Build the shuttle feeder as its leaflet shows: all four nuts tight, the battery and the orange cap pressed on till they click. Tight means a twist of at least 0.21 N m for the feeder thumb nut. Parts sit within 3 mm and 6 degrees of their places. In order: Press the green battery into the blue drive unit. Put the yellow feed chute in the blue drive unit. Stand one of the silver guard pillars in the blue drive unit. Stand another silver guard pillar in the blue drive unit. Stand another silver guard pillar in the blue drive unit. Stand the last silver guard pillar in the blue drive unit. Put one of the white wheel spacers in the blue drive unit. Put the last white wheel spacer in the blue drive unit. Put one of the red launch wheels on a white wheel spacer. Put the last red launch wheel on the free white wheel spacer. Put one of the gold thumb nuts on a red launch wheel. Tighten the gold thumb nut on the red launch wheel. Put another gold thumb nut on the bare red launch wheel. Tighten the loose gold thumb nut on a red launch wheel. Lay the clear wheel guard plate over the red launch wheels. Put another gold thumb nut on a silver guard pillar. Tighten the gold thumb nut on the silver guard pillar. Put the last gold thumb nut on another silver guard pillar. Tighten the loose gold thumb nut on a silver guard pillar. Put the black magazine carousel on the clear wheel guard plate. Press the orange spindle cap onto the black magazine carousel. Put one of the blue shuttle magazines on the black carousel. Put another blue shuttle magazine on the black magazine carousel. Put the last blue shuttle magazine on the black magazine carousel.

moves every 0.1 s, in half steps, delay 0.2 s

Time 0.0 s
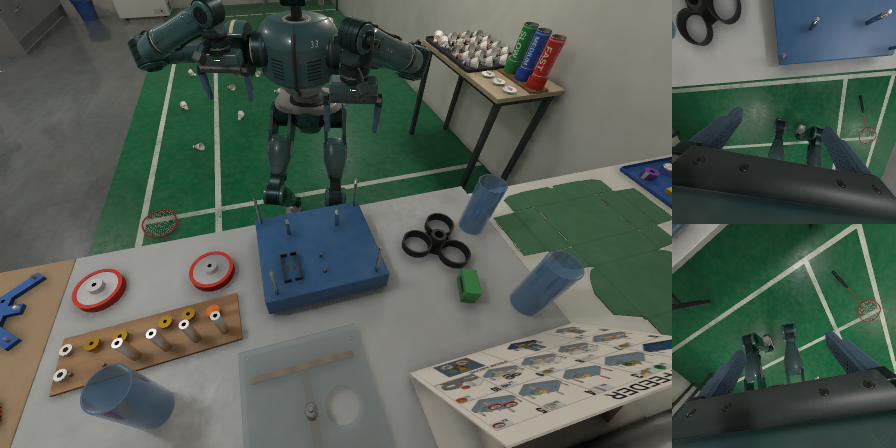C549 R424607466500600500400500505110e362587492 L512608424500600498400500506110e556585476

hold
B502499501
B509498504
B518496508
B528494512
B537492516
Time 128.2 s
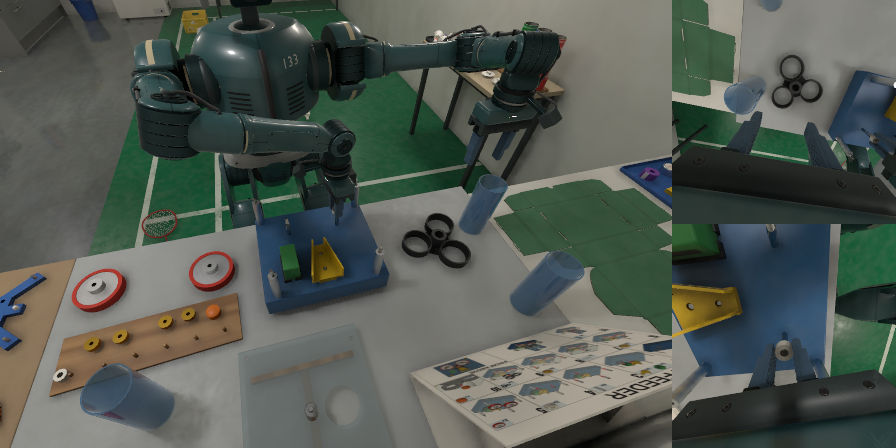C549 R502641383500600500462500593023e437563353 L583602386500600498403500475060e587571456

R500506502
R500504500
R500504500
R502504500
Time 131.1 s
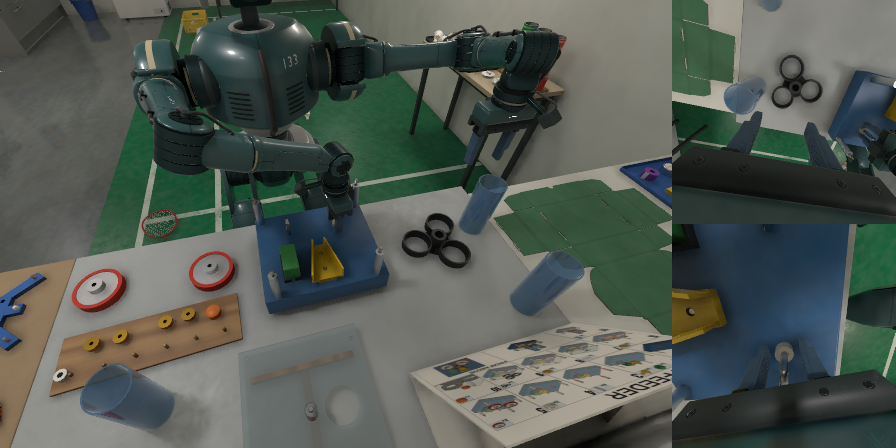C549 R501654384499600500462500593040e440570353 L583602386500600498403500475060e587571456

R502466500
R502452502
R502440502
R500430502
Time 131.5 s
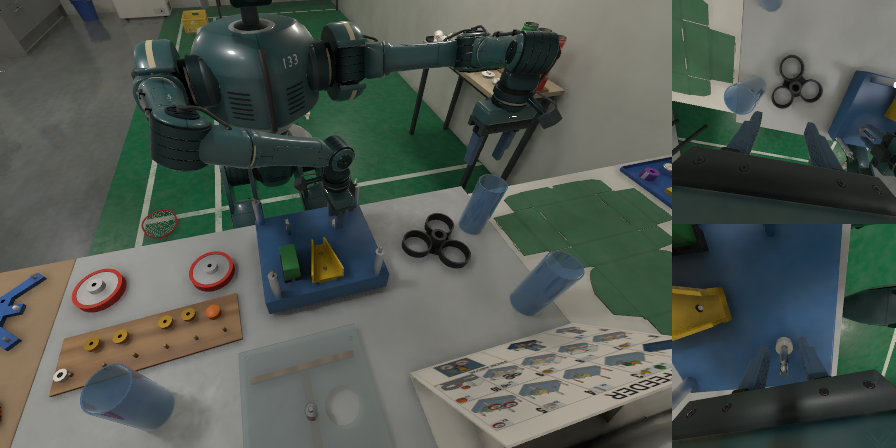C549 R502649384499600500462500593040e439568353 L583602386500600498403500475060e587571456

R500426502
R502426502
R490434494
R469448481
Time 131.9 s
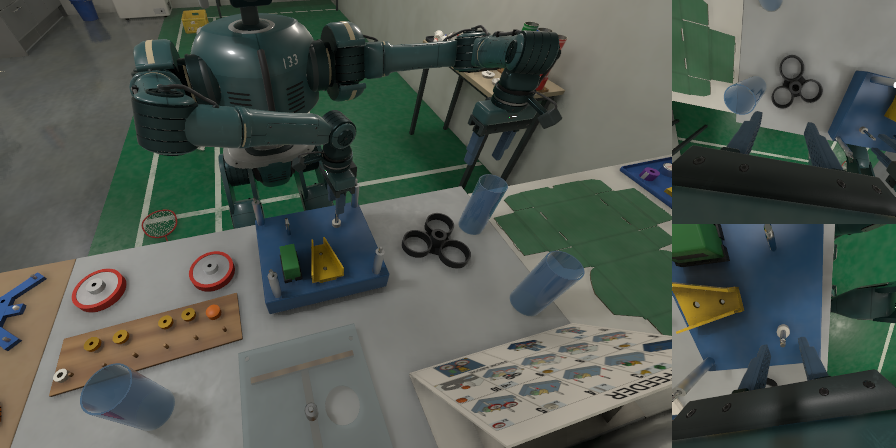C549 R502635384500600499462500593040e437561354 L583602386500600498403500475060e587571456

R443464468
R418482455e411480475
R404494450
R404500450
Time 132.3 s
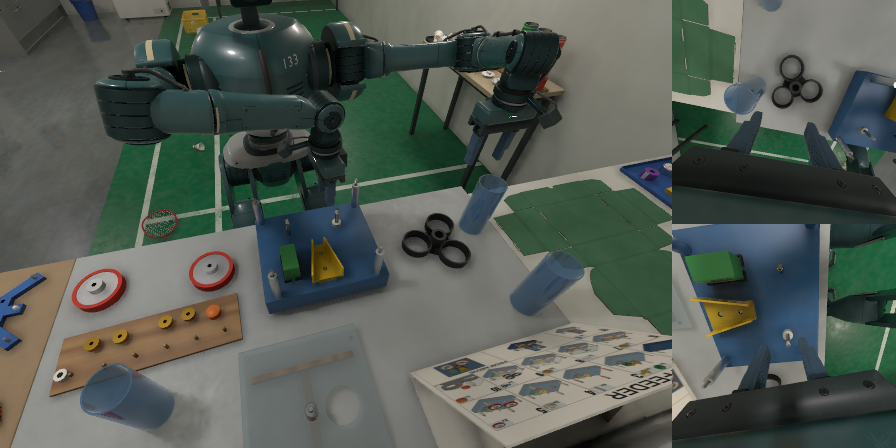C549 R496625381500600499462500593040e429555352 L583602386500600498403500475060e587571456

R406500452
R404500452
R404498452
R406498454e394504510
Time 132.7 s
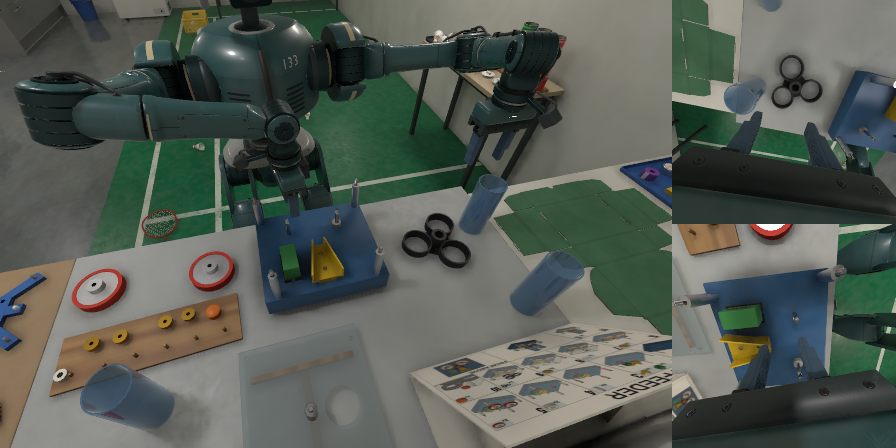C549 R476624370500600500462500593040e407553347 L583602386500600498403500475060e587571456

R408498456e397504518
R408500456e399510524
R406502456
R404502452
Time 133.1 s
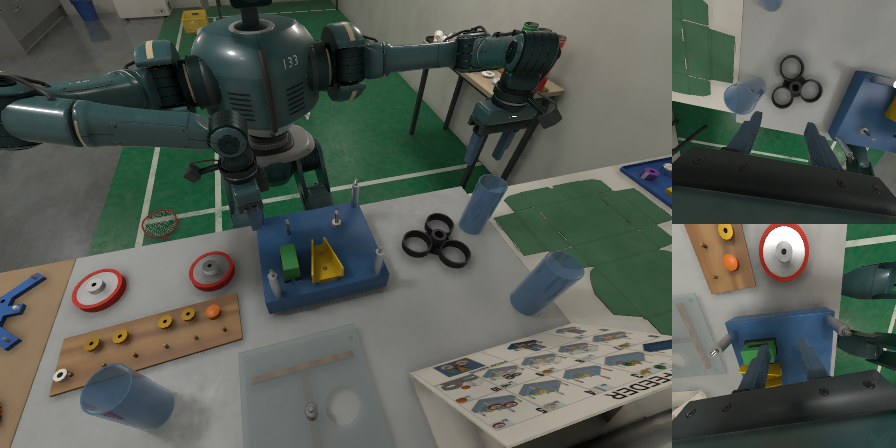C549 R454624359500600500462500593040e384555349 L583602386500600498403500475060e587571456

R404502450
R406500450
R408500452e422522551
R406500454e430520553
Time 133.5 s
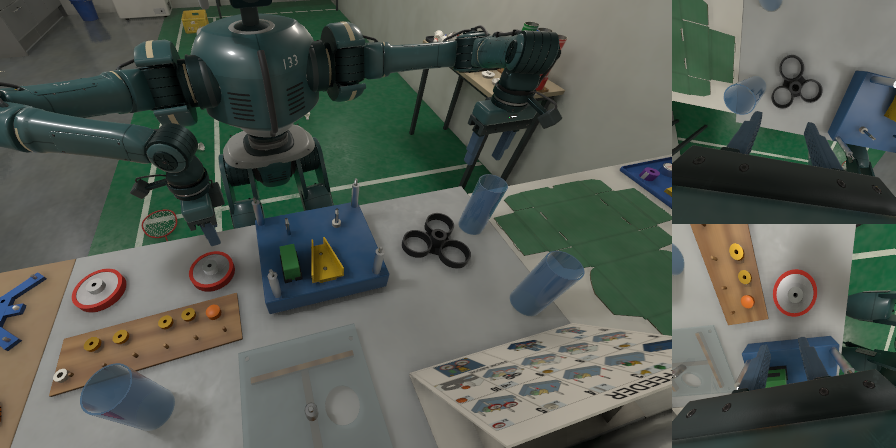C549 R434624349500600500462500593040e362560356 L583602386500600498403500475060e587571456

R408504452
R410512447
R416522443
R420526437
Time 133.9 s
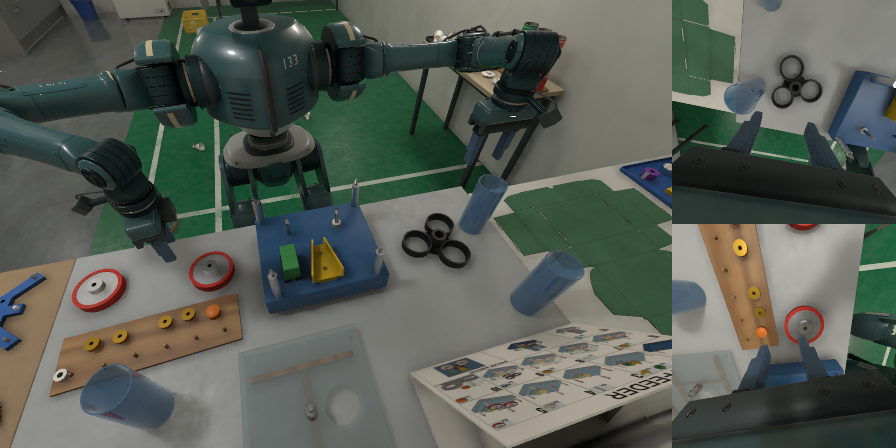C549 R414625339500600500462500593040e347565367 L583601386500600498403500475060e587571456

R423530431
R423532427
R423534427e496506504
R423532429498500500500e500502500
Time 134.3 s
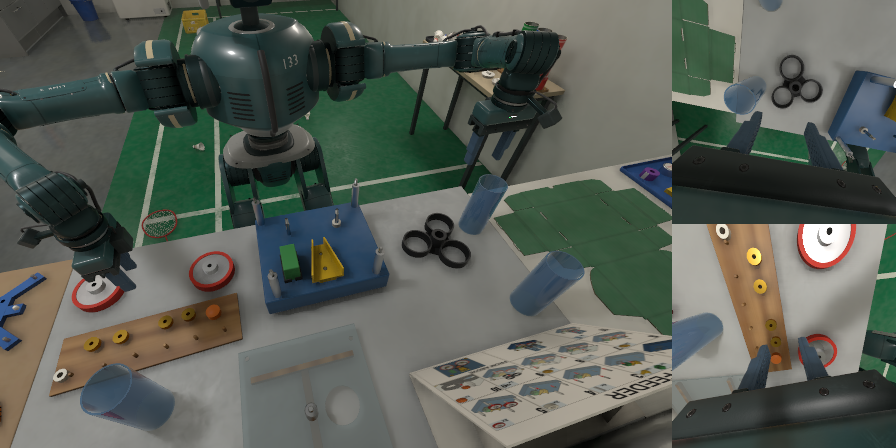C549 R398630325500600500462500593040e341571373 L583602386500600498403500475060e587571456

R425532431
R425532431
R425534431
R429534435
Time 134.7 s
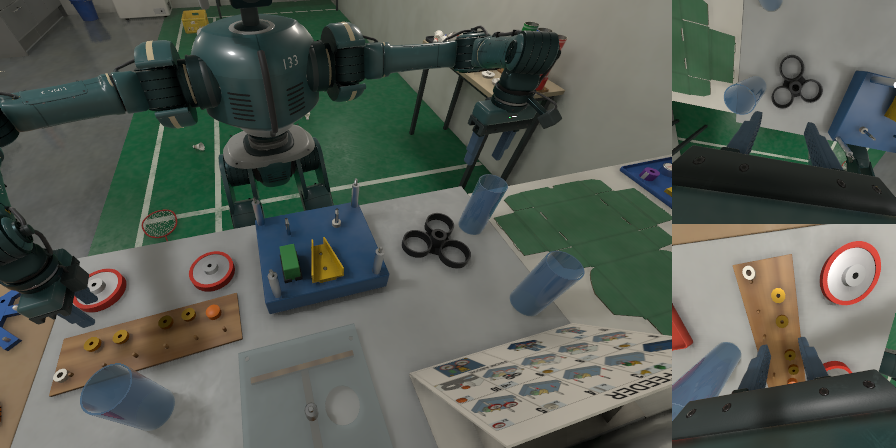C549 R381638310500600500462500593040e340572373 L583602386500600498403500475060e587571456

R436536440
R444538446
R454542456
R469546467
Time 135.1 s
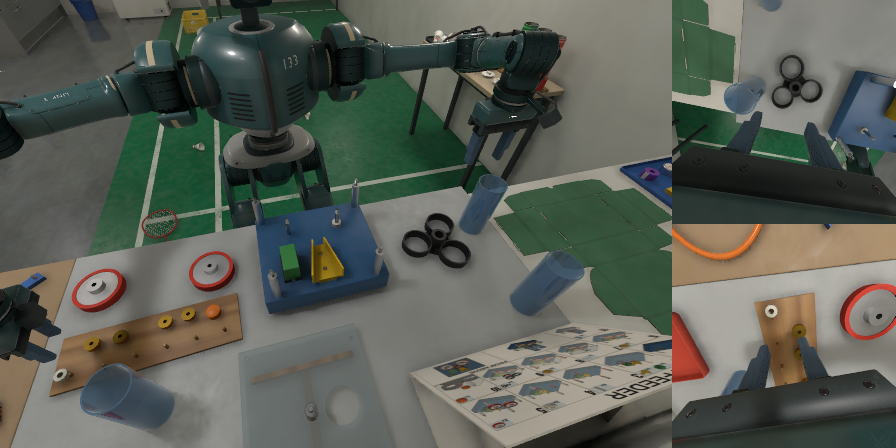C549 R367645297500600500462500593040e344574368 L583602386500600498403500475060e587571456

R483550483
R492550492
R498548498
R502542498e512510490
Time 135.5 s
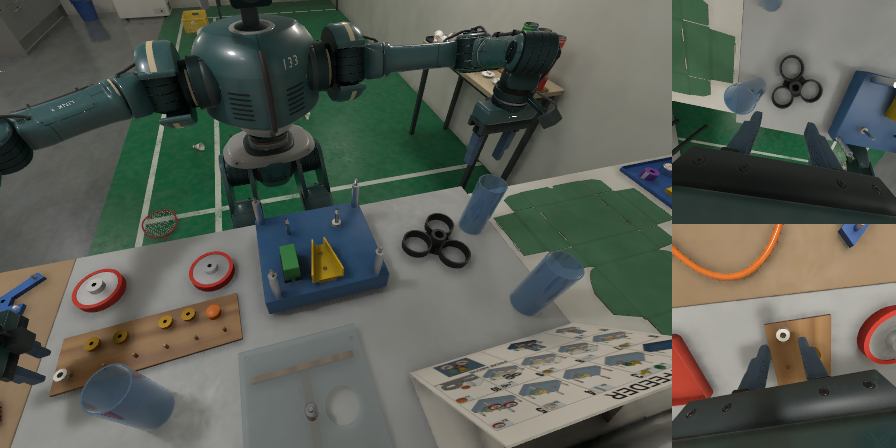C549 R360655292500600500462500593040e349578363 L583602386500600498403500475060e587571456

R504536498
R502528498
R498526500
R498524500
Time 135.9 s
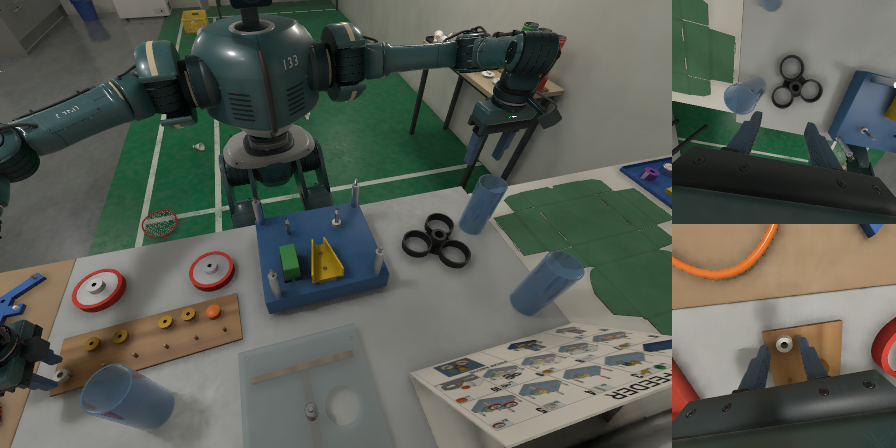C549 R361663291500600499462500593040e352581361 L583602386500600498403500475060e587571456

R500520500
R500514502
R498506500
R498504500
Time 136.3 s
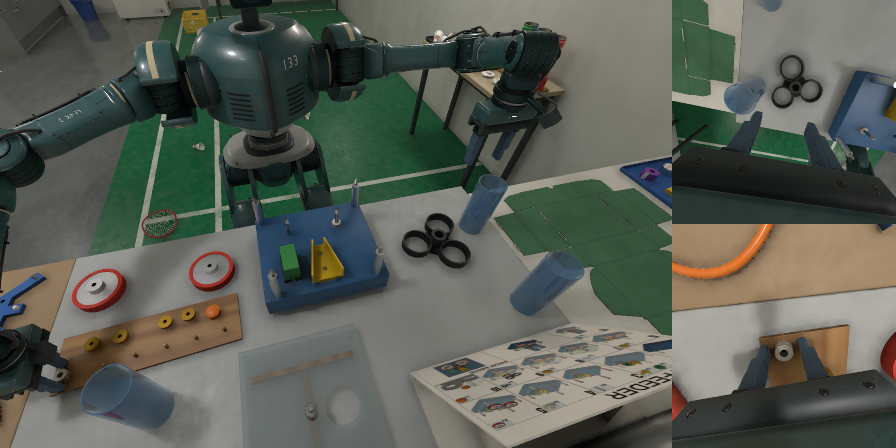C549 R360668291500600499462500593040e353583360 L583602386500600498403500475060e587571456

hold
hold
R498504500500500500460
hold
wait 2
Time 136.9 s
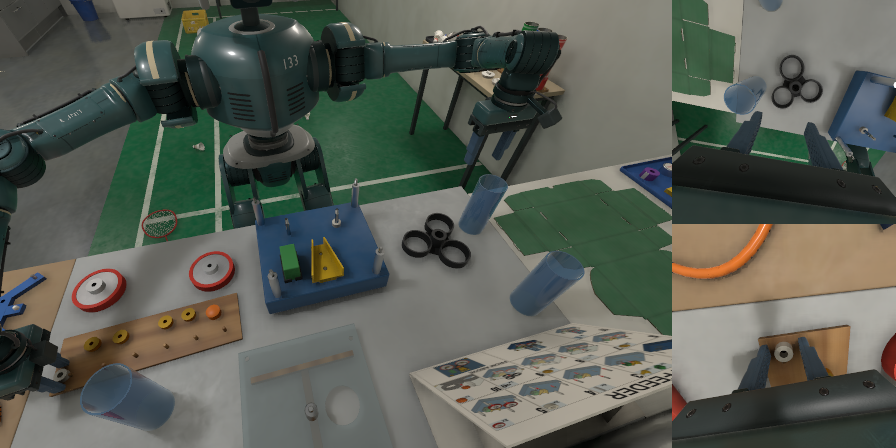C549 R360668291500600500462500593036e353583360 L583602386500600498403500475060e587571456

hold
hold
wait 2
R502494500
R502484500
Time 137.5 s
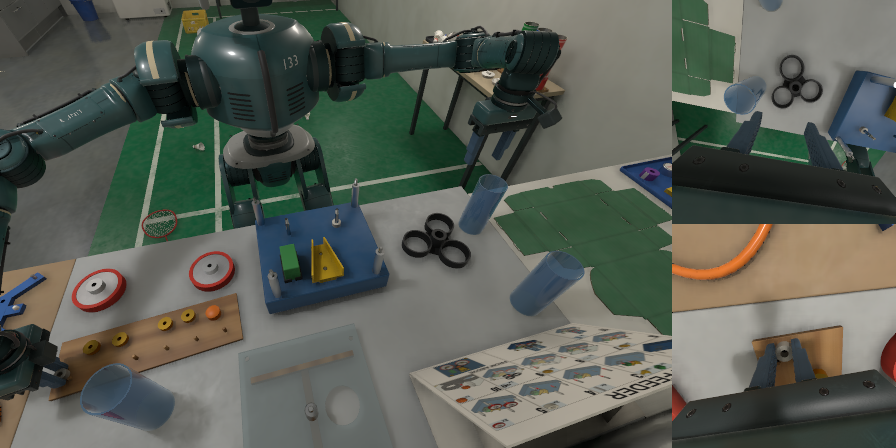C549 R360668291500600500462500593021e353583360 L583602386500600498403500475060e587571456

R502468500
R504452500
R506432500
R506414504
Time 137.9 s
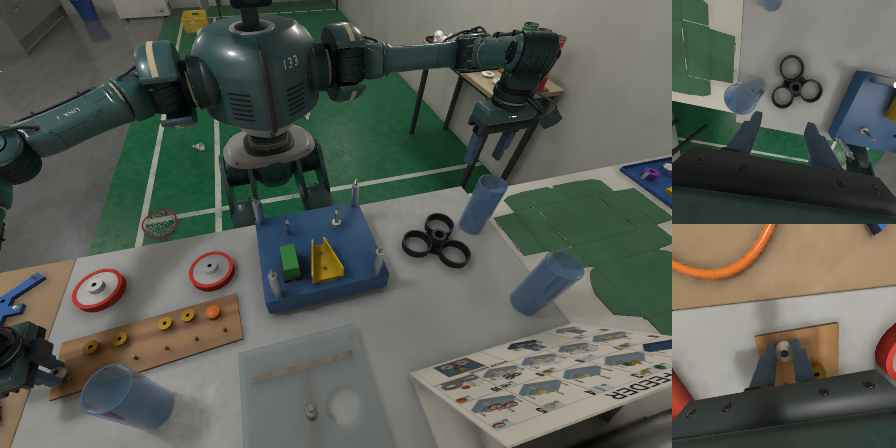C549 R361664291500600499462501593021e352582361 L583602386500600498403500475060e587571456

R508402504
R508398504
R510400502e494464508
R512408502e498466506
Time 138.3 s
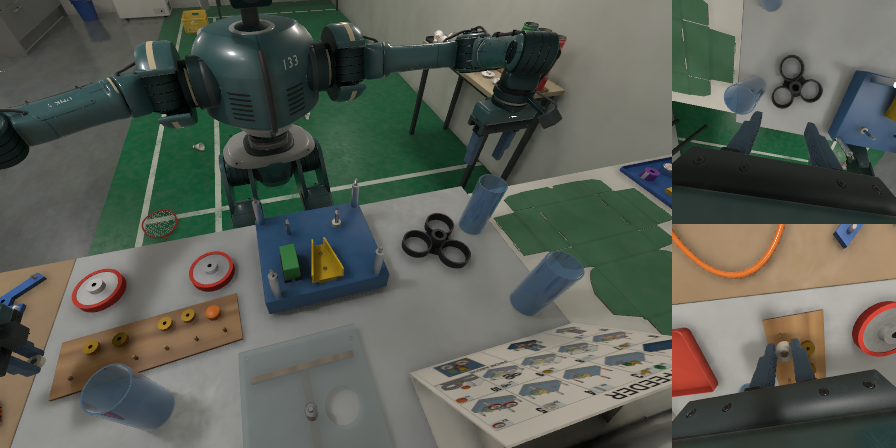C549 R362645292500600499462501593021e348576364 L583602386500600498403500475060e587571456

R522422509e496472506
R535438521
R553456534
R570472543
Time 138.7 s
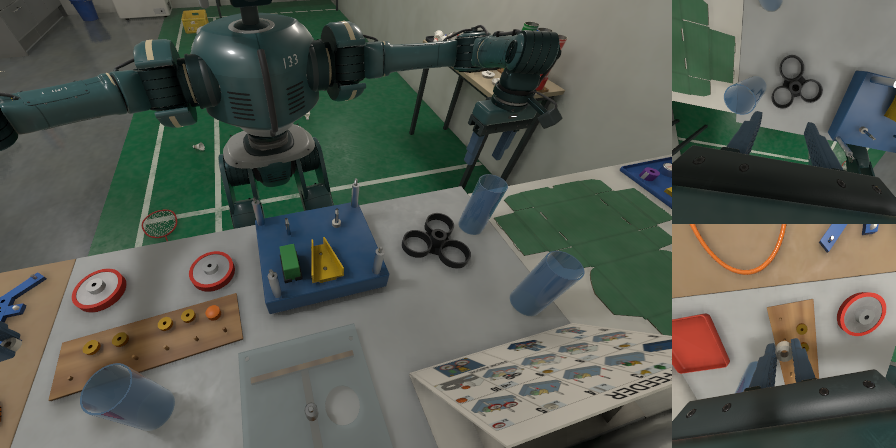C549 R366627293500600499462501593021e347569366 L583601386500600498403500475060e587571456

R578486553
R580496561
R578502563
R578504563
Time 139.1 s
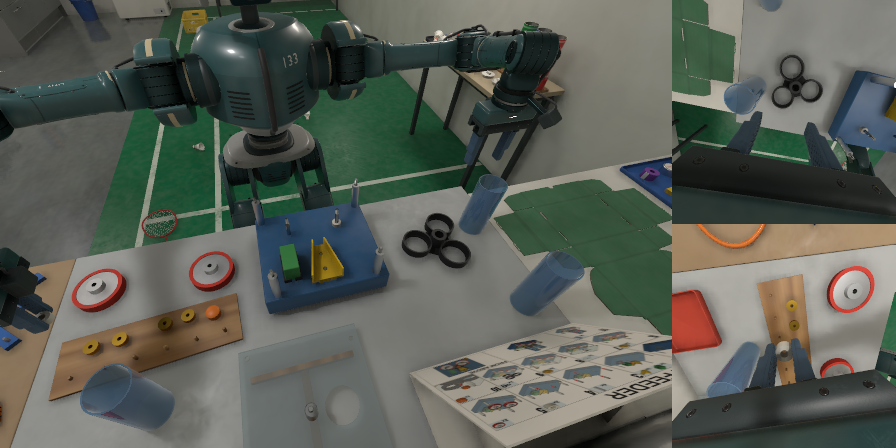C549 R380622303499600499462501593021e344567369 L583602386500600499403500475060e587570456

R578502563e502492500
R580500563e508488494
R582498563e512488490
R581498565e517488483
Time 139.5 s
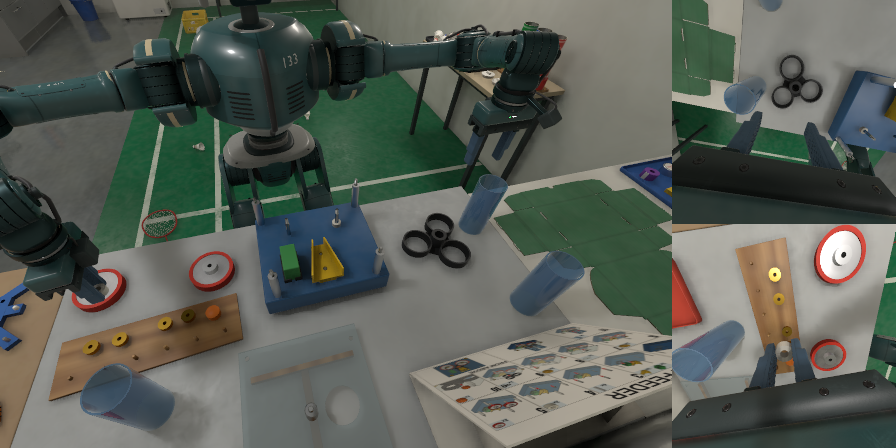C549 R396622316499600499462501593021e343567370 L583602386500600498403500475060e587570456

R579500565e523486479
R578502563e529484475
R580502559e537482471
R580502559e543480468
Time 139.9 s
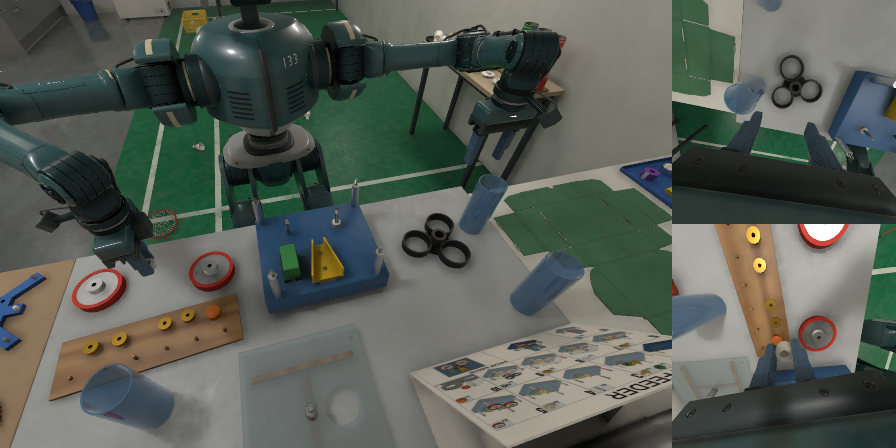C549 R411622328499600499462501593021e347564367 L583601386500600498403500475060e587570456

R580500559e549478466
R578496561e557476466
R582496561
R584500563
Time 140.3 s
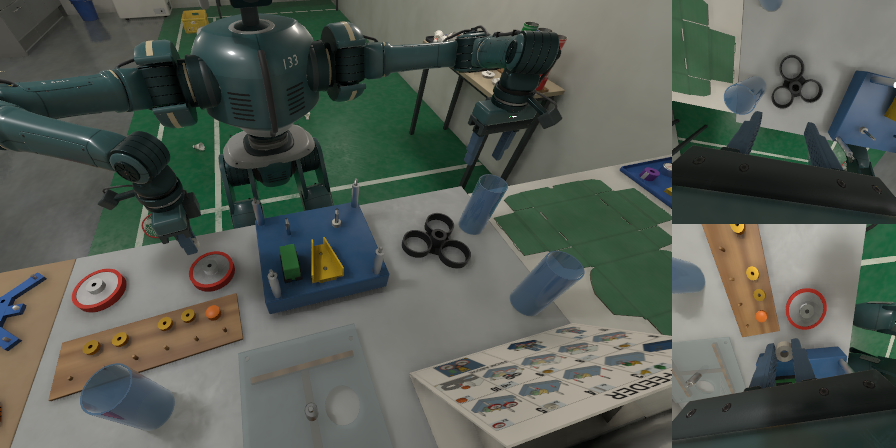C549 R428622341499600499462501593021e356560360 L583602386500600498403500475060e587571456

R584500563
R582502563
R580502563e591476474
R576502561e591478482
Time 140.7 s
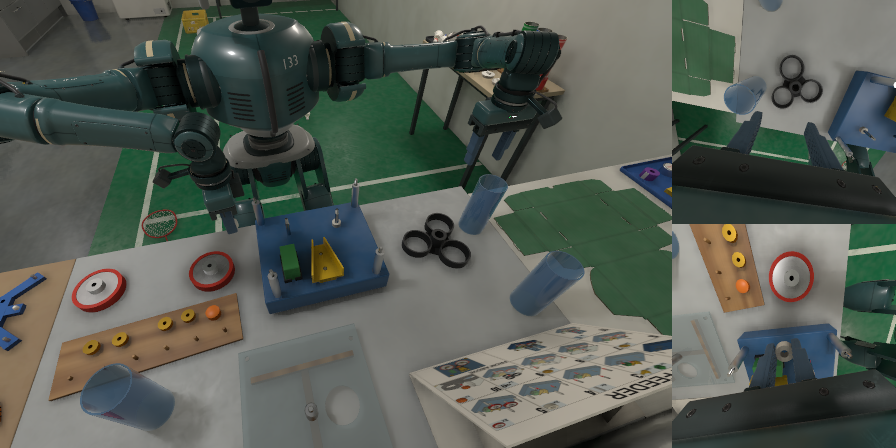C549 R445622354499600499462500593021e372555353 L583602386501600498403500475060e587571456

R566504551e582484489
R554508544
R541514532
R531520525
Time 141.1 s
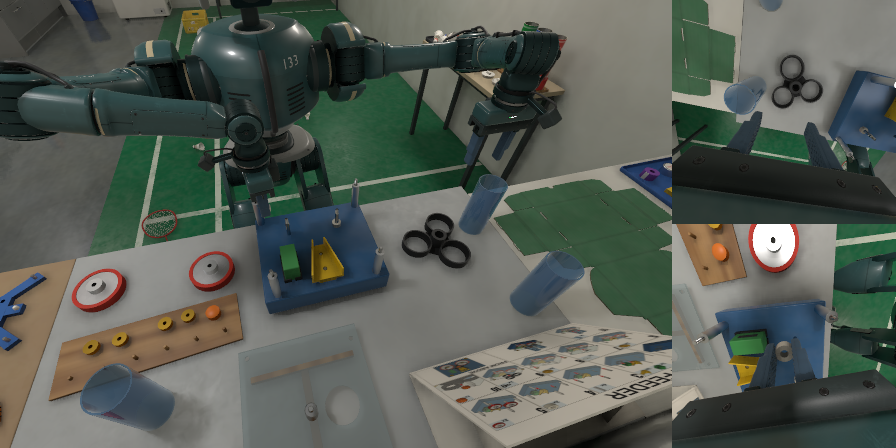C549 R462623368499600499462500593021e391551349 L583602386500600499403500475060e587571456

R521526519
R515528515
R508528512
R506524508
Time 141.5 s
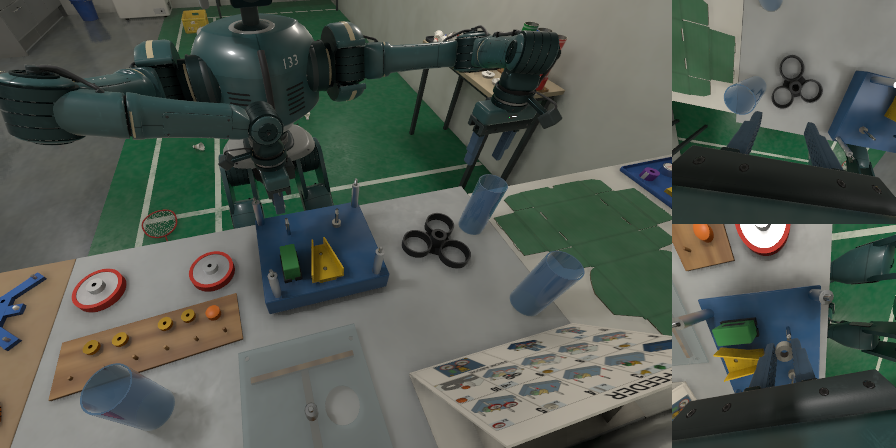C549 R468627373500600499462500593021e401552347 L583602386501600498403500475060e587571456

R504520506
R504518504
R502518502
R500518500
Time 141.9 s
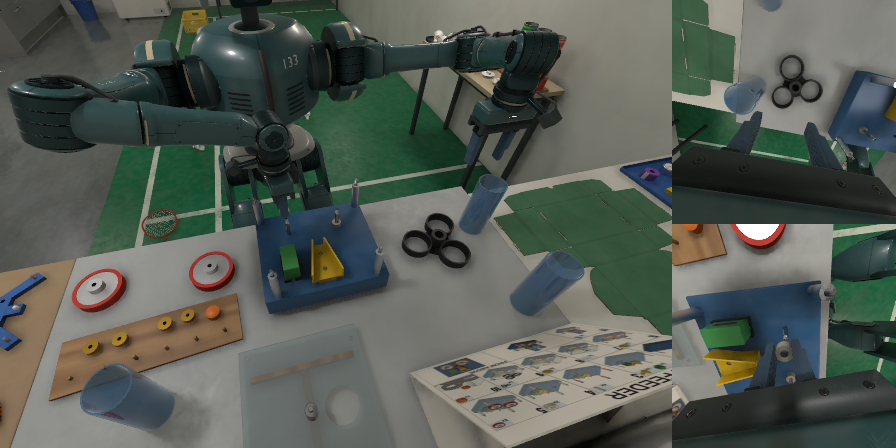C549 R470632375500600499462500593021e404554347 L583602386500600498403500475060e587571456

R498512500
R498506500
R500502500
hold
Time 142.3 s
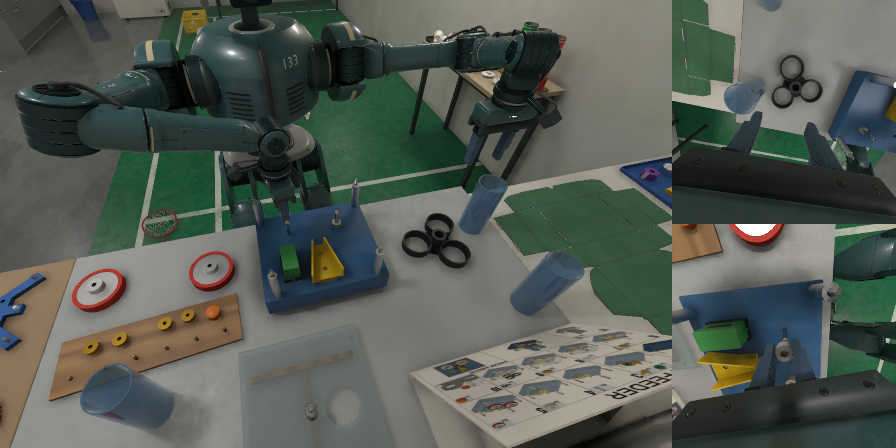C549 R470635375500600499462500593021e405556346 L583602386500600498403500475060e587571456

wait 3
R500502500
R500504500
R500508500
R500508500
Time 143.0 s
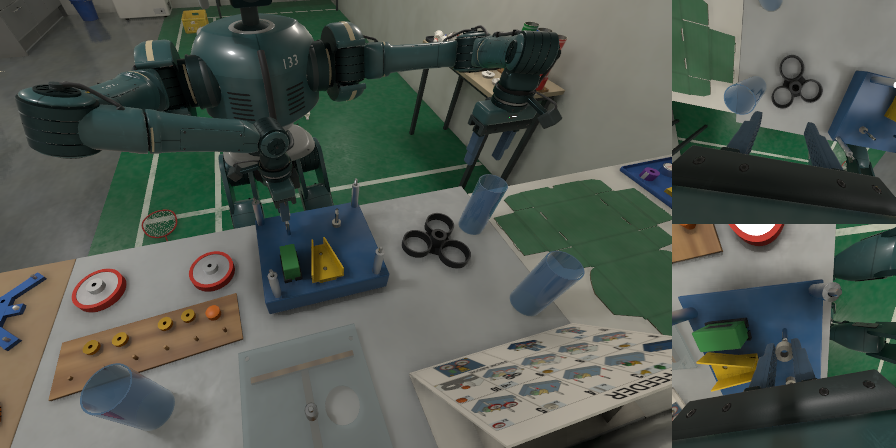C549 R470635375500600499462500593021e405556346 L583602386500600498403500475060e587571456

R500506500
R500506500
R500506502
R500506502
